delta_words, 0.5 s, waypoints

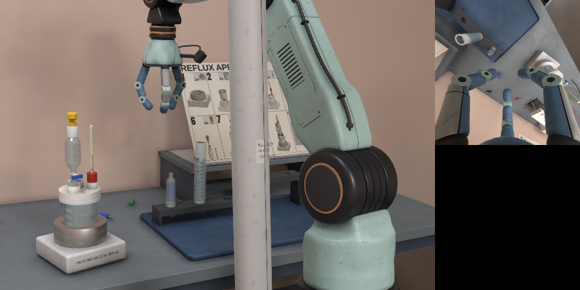R -123 214 1406, -1 100 0, -72 -1 -70, 42, tips 0 -29 146, 25 15 146, -25 15 146. Base. Camera 1403, 1 21 98, 100 -3 0

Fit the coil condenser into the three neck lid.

R right 73 down 49 away 89 ccw 34 tipright 1 open 1t500500500i500500500m500500500 B500500500
